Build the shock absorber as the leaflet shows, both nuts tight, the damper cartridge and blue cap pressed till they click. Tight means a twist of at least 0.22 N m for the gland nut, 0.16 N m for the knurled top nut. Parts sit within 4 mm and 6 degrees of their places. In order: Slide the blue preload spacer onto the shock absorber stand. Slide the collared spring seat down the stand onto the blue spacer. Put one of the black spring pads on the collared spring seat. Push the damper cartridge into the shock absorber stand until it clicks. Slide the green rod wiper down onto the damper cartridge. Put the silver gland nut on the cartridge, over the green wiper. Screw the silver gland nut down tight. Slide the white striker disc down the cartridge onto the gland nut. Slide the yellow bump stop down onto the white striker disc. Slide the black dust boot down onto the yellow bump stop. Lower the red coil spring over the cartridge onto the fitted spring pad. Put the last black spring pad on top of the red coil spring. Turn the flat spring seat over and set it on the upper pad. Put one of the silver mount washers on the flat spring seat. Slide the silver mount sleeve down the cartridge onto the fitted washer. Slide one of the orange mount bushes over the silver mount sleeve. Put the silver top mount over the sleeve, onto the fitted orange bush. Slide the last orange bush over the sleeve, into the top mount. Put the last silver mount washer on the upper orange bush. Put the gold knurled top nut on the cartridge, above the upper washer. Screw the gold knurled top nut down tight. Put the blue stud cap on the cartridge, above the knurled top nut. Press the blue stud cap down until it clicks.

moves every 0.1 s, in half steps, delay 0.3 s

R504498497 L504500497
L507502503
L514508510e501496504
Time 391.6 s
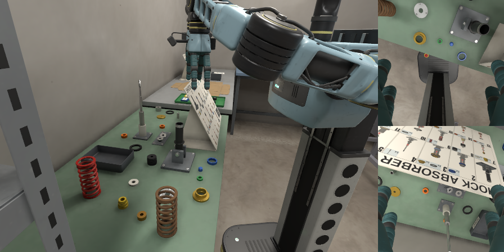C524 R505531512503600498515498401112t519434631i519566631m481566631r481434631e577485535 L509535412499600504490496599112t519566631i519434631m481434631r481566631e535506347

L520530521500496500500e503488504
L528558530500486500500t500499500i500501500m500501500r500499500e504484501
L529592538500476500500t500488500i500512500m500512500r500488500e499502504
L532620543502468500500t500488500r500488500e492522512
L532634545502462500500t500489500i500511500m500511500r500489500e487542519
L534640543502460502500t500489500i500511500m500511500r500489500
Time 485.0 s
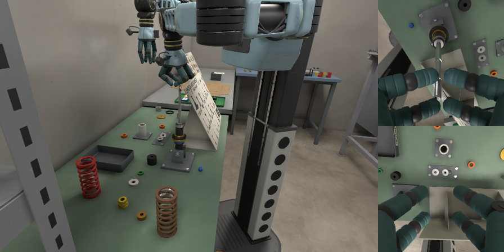C524 R453530497498600501511499599028t519478631i519522631m481522631r481478631e489472563 L492547440504599517417495555005t519510609i519490609m481492607r481510609e515495361

R502500498 L504506498
L504504498m500483512
L504498498t500499500i500501500m500493506
L506484498498500500500
L496482492
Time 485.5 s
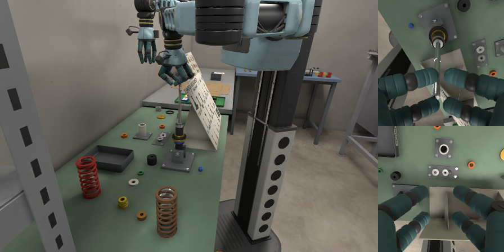C524 R453530497498600501511499599028t519478631i519522631m481522631r481478631e489472563 L492546441504599516417494555005t519510609i519490609m481491610r481510609e515494361

L476500480498500500500
L456534470496500502500t500511500i500489500m500491497r500510500
L444574464492500504500t500514500i500485500m500490495r500515500
L440604462490500506500t500513500
L438622460488500508500r500507500
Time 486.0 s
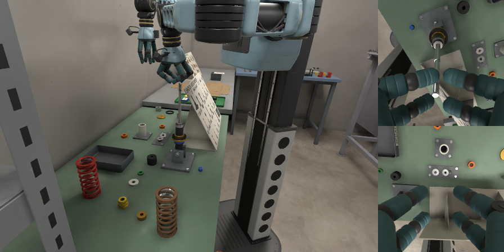C524 R453530497498600502511499599028t519478631i519522631m481522631r481478631e489472563 L489546438504599515417495555008t519512609i519489609m481483614r481512609e515494361

L440632460488500508500
L444634460488500510500
L450632464488500510500
L456624468490500510500
L464610474492500510500
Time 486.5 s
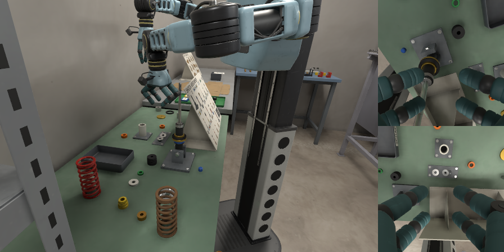C524 R453530497498600502511499599028t519478631i519522631m481522631r481478631e489472563 L476569431502600508417497555033t519525609i519476609m481475610r481524609e514502364

L474592480492500508500
L486566486
L494540492
hold
hold
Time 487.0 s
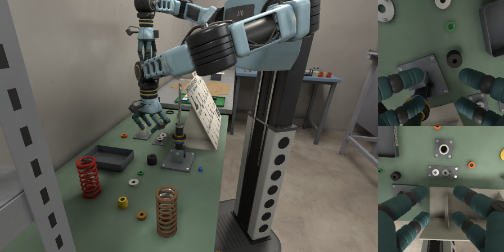C524 R453530497498600502511499599028t519478631i519522631m481522631r481478631e489472563 L469588426498600502417497555033t519525609i519476609m481475610r481524609e514509369

hold
hold
hold
R502508500e498506498 L502508500e498504502
R502522498e498522498 L502522498e498520502
R502542498e498540498 L502542498e498538502
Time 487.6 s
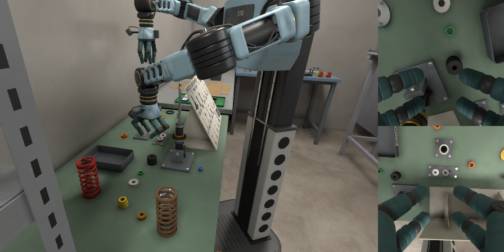C524 R453530497498600502511499599028t519478631i519522631m481522631r481478631e489472563 L468592426497600501417496555033t519525609i519476609m481475610r481524609e514511370

R504558498e498554498 L502558498e500556502
R504568498e498562498 L502568500e500564504
R504568500e498564498 L502568500e500566504
R502558500e498560498 L504558498e500560500
R502540500e498550498 L504542498e500548498
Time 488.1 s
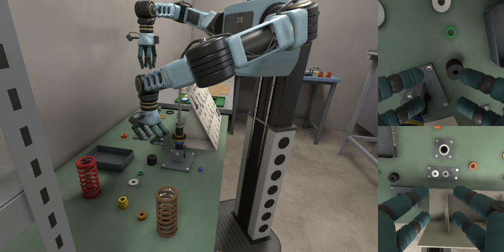C524 R453537497498600502511499599028t519478631i519522631m481522631r481478631e489477563 L468599426496600501417496555033t519525609i519476609m481475610r481524609e514516370

hold
R504508498
hold
hold
hold
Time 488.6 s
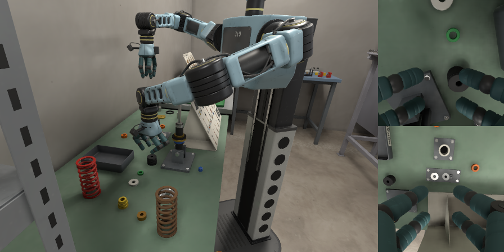C524 R453547497498600502511499599028t519478631i519522631m481522631r481478631e489488563 L468608425496600501417496555033t519525609i519476609m481475610r481524609e514527370

L492500488
L484500476500502502500
L476502466500514502500
L474504464500526502500
L474506470500538500500
L476508474502544500500
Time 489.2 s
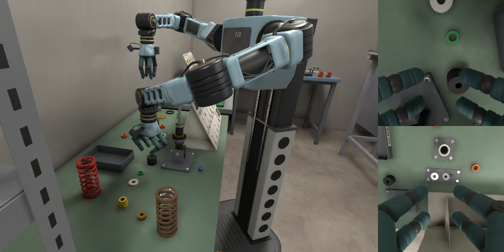C524 R453547497498600501511499599028t519478631i519522631m481522631r481478631e489488563 L467608424496600501417496556033t519525609i519476609m481475610r481524609e514527370

L476510482502548500500
L476512486502548500500
L476514490500548500500
L478516494500548500500
L480520498500548500500
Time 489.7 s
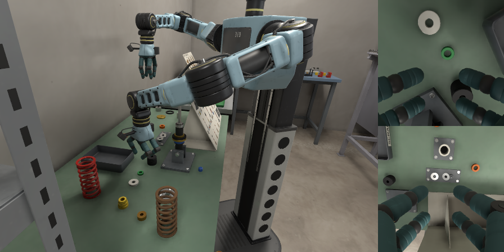C524 R453547497498600502511499599028t519478631i519522631m481522631r481478631e489488563 L462610418497600503432496573033t519525609i519476609m481475610r481524609e514527370

L480522502500548500500
L482522506500548500500
L484524508500548500500
L488524508500548500500
L490526506500548500500
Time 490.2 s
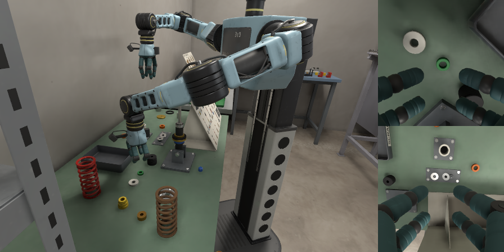C524 R453547497498600502511499599028t519478631i519522631m481522631r481478631e489488563 L457614417499600504463496593033t519525609i519476609m481475610r481524609e511529376

L492528504502548502500
L492528504502544502500
L496522500500532502500
L498512500
L502504500500508500500
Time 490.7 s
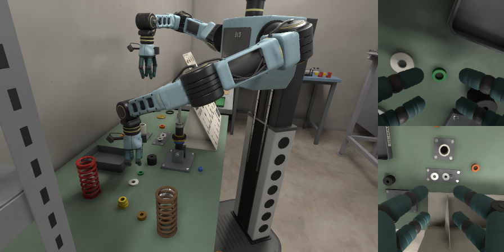C524 R453547497498600502511499599028t519478631i519522631m481522631r481478631e489488563 L454619417501600504495496600033t519525609i519476609m481475610r481524609e510532382

L502500500
hold
hold
L504512498500498500500
L504526496500496500500
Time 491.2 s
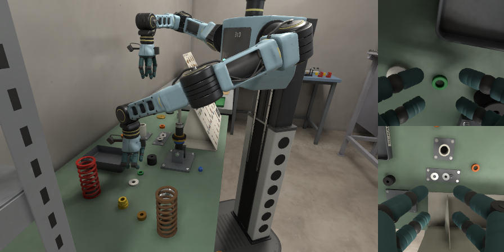C524 R453547497498600502511499599028t519478631i519522631m481522631r481478631e489488563 L453622417502600504506496600033t519525609i519476609m481475610r481524609e510533384

L504538496
L504544498500496502500
L506540498
L504532498
L504520498
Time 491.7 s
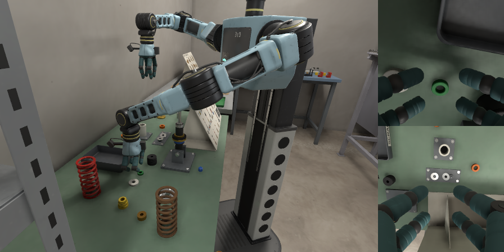C524 R453547497498600502511499599028t519478631i519522631m481522631r481478631e489488563 L453626417502600504505495600033t519525609i519476609m481475610r481524609e510534385

L504510498
L504504500
hold
hold
Lt500495500i500505500m500504499r500495500
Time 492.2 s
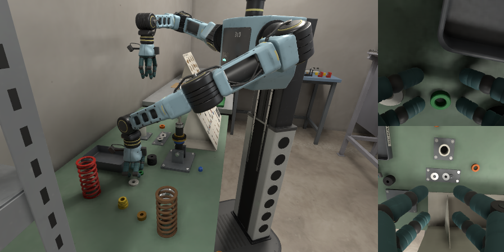C524 R453547497498600502511499599028t519478631i519522631m481522631r481478631e489488563 L453631417501600504504496600033t519525609i519476609m481475610r481524609e511538389

hold
Lt500495500i500505500m500505500r500495500
Lt500495500i500505500m500505500r500495500
Lt500495500i500505500m500505500r500495500
Lt500495500i500505500m500505500r500495500
Lt500495500i500505500m500501500r500499500
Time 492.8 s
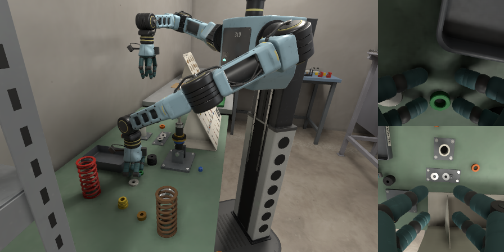C524 R453547497498600502511499599028t519478631i519522631m481522631r481478631e489488563 L454631417501600504504496600024t519520609i519480609m481478609r481520609e511538389

Lt500495500i500505500m500499500r500501500
Lt500499500i500501500m500501499r500499499
Lt500500499i500502498m500505497r500495497
Lt500500499i500502498m500506497r500494497
Lt500498499i500503498m500506498r500494498
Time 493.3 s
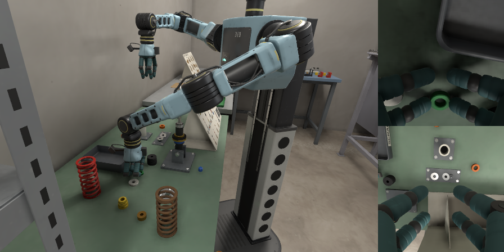C524 R453547497498600502511499599028t519478631i519522631m481522631r481478631e489488563 L454631417501600504504496600009t519512609i519487609m481482610r481517610e511538389

Lm500505498r500495498
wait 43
L502498498
L502496498
L502494498
L502492498
L502488498
L502484498m500504498r500496498
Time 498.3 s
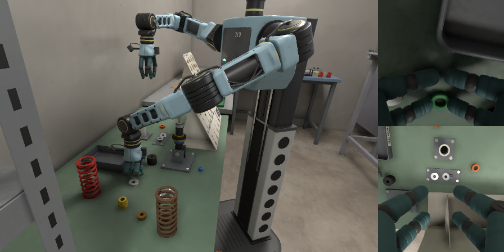C524 R453547497498600502511499599028t519478631i519522631m481522631r481478631e489488563 L453631417501600504504496600003t519510608i519491607m481484609r481515609e511538389

L502480498t500500499i500501499r500495497
L502478498t500499499i500502499m500505497
L504478500i500502499m500506497r500494497
L504480500t500499499i500502499m500507496r500494496
L504484500t500499499i500502499r500493496
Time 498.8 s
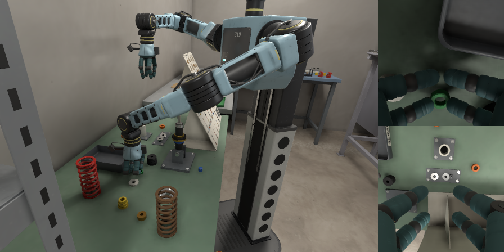C524 R453547497498600502511499599028t519478631i519522631m481522631r481478631e489488563 L453629417501600504504496600003t519510607i519491607m481485608r481514608e511537387

L502486498t500499499i500502498m500508495r500492495
Lt500498499i500502498
Lm500509494r500491494
L504496498i500502499m500510494
Lt500499499i500503498m500510493r500490493
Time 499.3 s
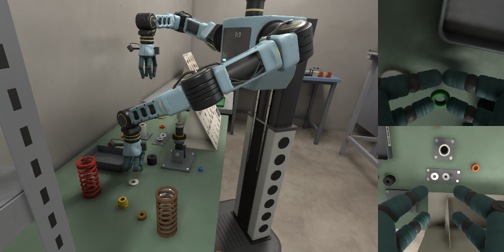C524 R453547497498600502511499599028t519478631i519522631m481522631r481478631e489488563 L453625417501600504504496600000t519509606i519494605m481485608r481514609e511535385

Lt500498499m500511493r500489492
Li500503498
Lt500498499i500503498m500512492r500488492
Lm500511492r500489492
L506494500t500499499
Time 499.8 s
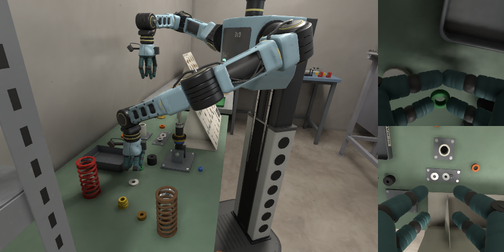C524 R453547497498600502511499599028t519478631i519522631m481522631r481478631e489488563 L453625417501600504504496600000t519507605i519495604m481485608r481514609e511534384

L508488500i500502499m500511493
L510480498r500489493
L512472496m500510493
L516464498
L520456500500498500500
L524446500500494498500
L526438500500490498500
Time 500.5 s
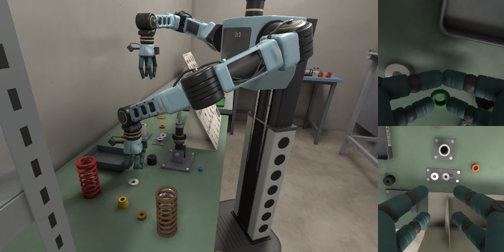C524 R453547497498600501511499599028t519478631i519522631m481522631r481478631e489488563 L455622417501600504504496600000t519507605i519495604m481485609r481514609e511533382

L528428500500488498500
L530422502500486500500
L536412504500486500500
L540404506500484498500r500490492
L544394508500482498500
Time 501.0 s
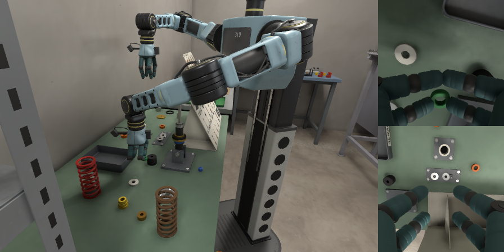C524 R453547497498600501511499599028t519478631i519522631m481522631r481478631e489488563 L459612417501600504500496600000t519507605i519495604m481485609r481514609e512527374

L546388510500480498500
L548380512500480498500
L550376514500478498500
L550374516500478498500r500490493
L552376518500478498500
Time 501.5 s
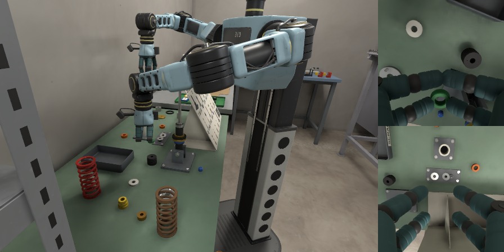C524 R453547497498600501511499599028t519478631i519522631m481522631r481478631e489488563 L467591419499600504487496599000t519507605i519495604m481485609r481514609e514516364

L550382522500480498500
L548388524500480498500
L544396526500482498500e500448502
L540404528500484498500
L538414530500484496500
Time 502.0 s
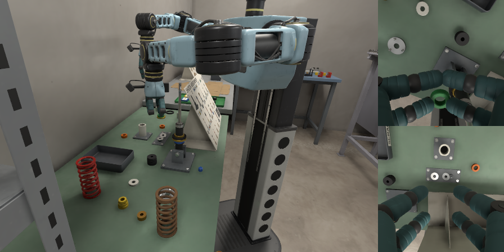C524 R453547497498600501511499599028t519478631i519522631m481522631r481478631e489488563 L475569422499600504474496597000t519507605i519495604m481485609r481513609e516508360

L536424532500486496500
L534432534500488498500
L532438534500490498500
L528446534502490500500
L524456530500492500500
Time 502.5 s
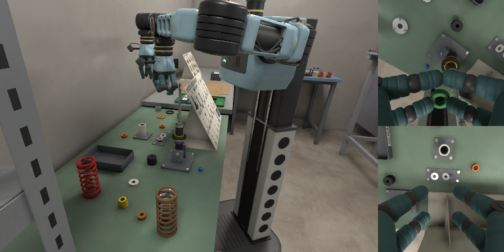C524 R453547497498600502511499599028t519478631i519522631m481522631r481478631e489489563 L483550429499600504462496593000t519507605i519495604m481485609r481513609e516497362

L520470526500492500500
L518482524500494498500
L518496520502494498500
L516508518502494500500
L514514514
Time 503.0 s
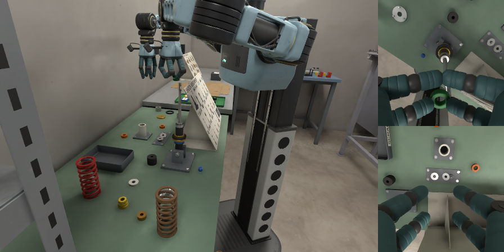C524 R453547497498600502511499599028t519478631i519522631m481522631r481478631e489489563 L488541435499600504457496590000t519507605i519495604m481485609r481513609e514493365

L510516512500496500500
L508512508
hold
hold
hold
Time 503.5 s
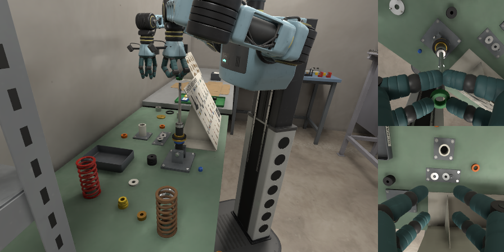C524 R453547497498600502511499599028t519478631i519522631m481522631r481478631e489489563 L490542439499600504454496589000t519507605i519495604m481485609r481513609e513494367

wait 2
L504504498
L504506498
L504508498
L504508500
L504510500
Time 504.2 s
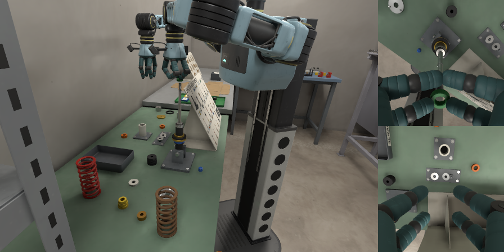C524 R453547497498600502511499599028t519478631i519522631m481522631r481478631e489489563 L490543440499600504454496588000t519507605i519495604m481485609r481513609e513494367

L504510500
L504508500
hold
hold
L502500498
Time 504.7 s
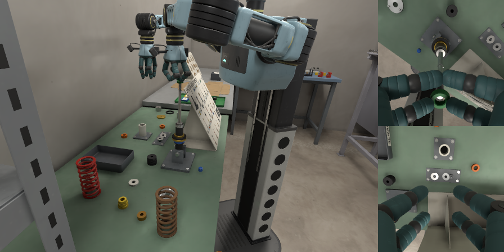C524 R453547497498600502511499599028t519478631i519522631m481522631r481478631e489489563 L491545440499600504454496588000t519507605i519495604m481485609r481513609e512495367

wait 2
L504510498502500498500
L504522500504500494500
L504532500506500490500
L502534500508500486500
L502536498508500484500
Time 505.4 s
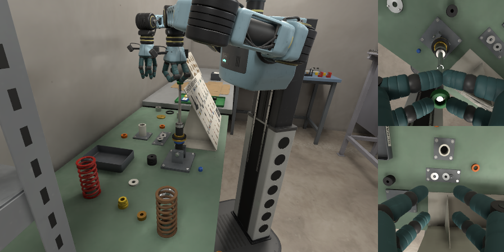C524 R453547497498600502511499599028t519478631i519522631m481522631r481478631e489489563 L491546440499600504454496588000t519507605i519495604m481485609r481513609e512495367

L502536498510500484500
L502536498510498486500
L502536496510500486500
L502536496510500486500
L504538498508500486500
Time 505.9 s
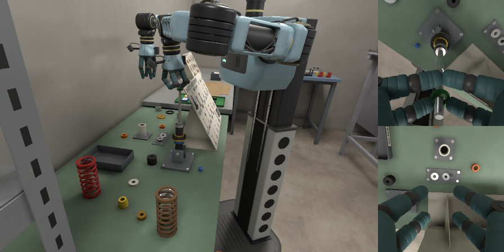C524 R453547497498600502511499599028t519478631i519522631m481522631r481478631e489489563 L491553440510599510453496588000t519507605i519495604m481485609r481513609e512502366

L504536498508500486500
L504536500506500488500
L502532500
L502530500
L504528498
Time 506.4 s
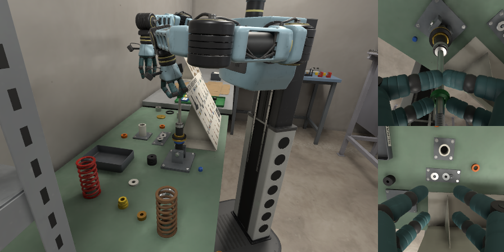C524 R453547497498600502511499599028t519478631i519522631m481522631r481478631e489489563 L491560440519597516453495588000t519507605i519495604m481485609r481513609e512508365

L504528498
L504534498
L504544498
L504558498
L504570498
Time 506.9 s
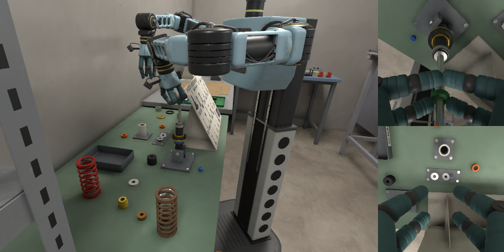C524 R453547497498600501511499599028t519478631i519522631m481522631r481478631e489489563 L491565440522596517453495588000t519507605i519495604m481485608r481513609e512510365

L504576498
L504570498
L502558500
L502544500
L504526500
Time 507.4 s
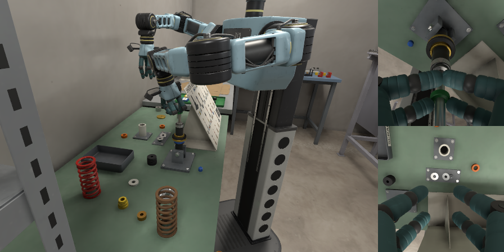C524 R453547497498600502511499599028t519478631i519522631m481522631r481478631e489489563 L491577440522596517453496588000t519507605i519495604m481485608r481514609e513515366

hold
Lt500503501i500497501m500506496r500495496
Lt500512504i500487505m500496500r500505500
Lt500517505i500481506m500489502r500512502
Lt500515504i500482505m500488503r500513503
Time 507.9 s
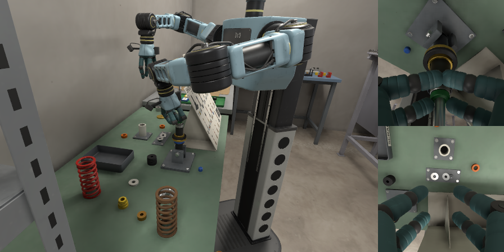C524 R453547497498600502511499599028t519478631i519522631m481522631r481478631e489489563 L491585440522596517453495588000t519507605i519495604m481485608r481514609e513519367

hold
Lm500496501r500504501
hold
hold
hold
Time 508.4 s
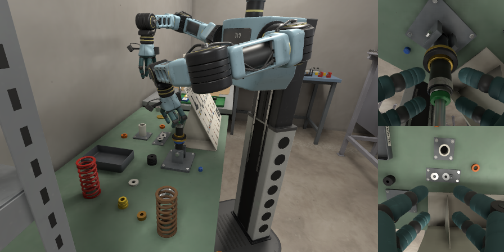C524 R453547497498600502511499599028t519478631i519522631m481522631r481478631e489489563 L492585440522596517453495588034t519525611i519476610m481475610r481525611e513519367

R502494512 L490492490
R500492530t500495500i500506500m500506500r500494500 L476482478
R498500556502496498500t500485500i500516500m500516500r500484500 L462468458500500502500
R498516578502490496500 L454452442498500506500
R496534598500484494500i500510500m500510500 L456434426496500508500
R495548612500478492500 L466418414494500510500
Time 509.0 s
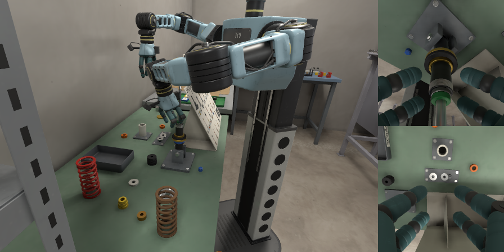C524 R452546500498600501511499599034t519475631i519525631m481525631r481475631e490490564 L489584438522596517453495588037t519526611i519474611m481474611r481526611e513519366

R493558620502476492500 L480406406494500510500
R493564622502474492500 L496400402494500510500
R491570620502472492500 L510400398494500510500e554442440
R491574618502472492500 L520400396492500510500
R491576620504472490500e536526516 L528400396492500510500
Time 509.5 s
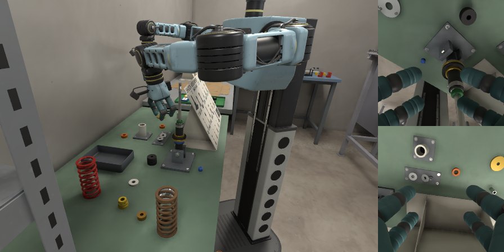C524 R450554520502600501499499600058t519463631i519537631m481537631r481463631e500500573 L482570423516598514453495588037t519526611i519474611m481474611r481526611e517511359

R491576620504472490500 L534400396492500510500
R493578622504472492500 L538404394492500510500
R493580620504472492500 L544408392492500510500
R491582620506474492500 L546412390492500510500
R489582618506472492500 L546420390492500510500
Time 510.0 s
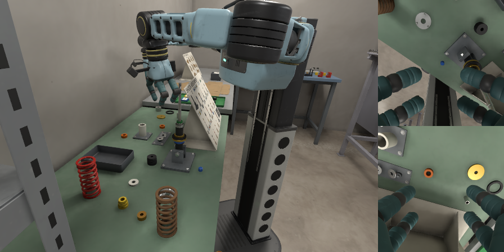C524 R448569543509600502480500598058t519463631i519537631m481537631r481462631e509509578 L485550403508599510453495588037t519526611i519474611m481474611r481526611e530501346

R489582618506472494500 L542432394492500508500
R489584618506472494500 L538446398494500508500
R491586618506472494500 L530462412494500506500
R489588616506472494500e452498476 L522476428
R489588616506472494500e442508472 L514488454496500502500e524506492
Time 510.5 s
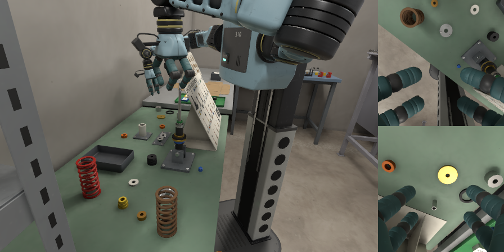C524 R446585566514599506463500593058t519463631i519537631m481537631r481462631e510509578 L493535382500600506453495588037t519526611i519474611m481474611r481526611e548496337

R487590612508472494500e436522464 L508496474e514502496
R490584600506474496500 Le504496500
R492578584506476496500
R494564566506480498500
R496550548506484500500
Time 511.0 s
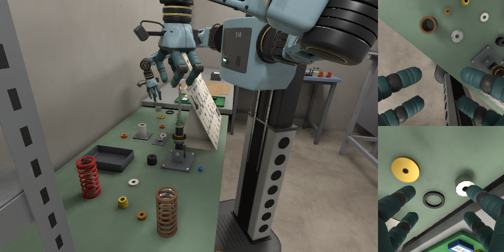C524 R443602588519598512447500585058t519463631i519537631m481537631r481462631e500509574 L496531371497600504453495588037t519526611i519474611m481474611r481526611e558497335

R498532528504490500500
hold
hold
hold
hold
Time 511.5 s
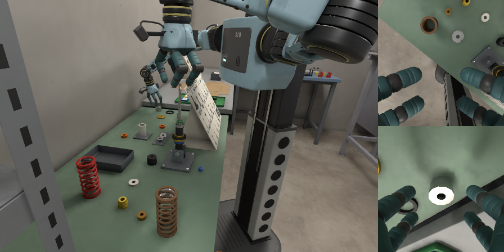C524 R442613599519597516438499578058t519463631i519537631m481537631r481462631e491517566 L496531370498600503453496588037t519526611i519474611m481474611r481526611e558497335

hold
R502512496
R502526494
R502540492
R502546494
R502544494
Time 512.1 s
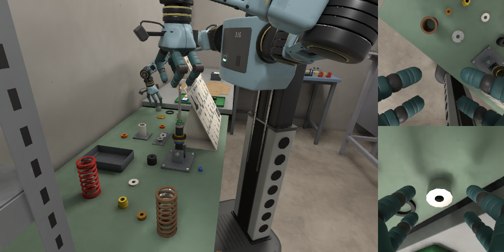C524 R442615599519597517437499578058t519463631i519537631m481537631r481462631e490518566 L496531370498600503453496588037t519526611i519474611m481474611r481526611e558497335

R502536496500500502500
R502522498
R502512498
hold
hold
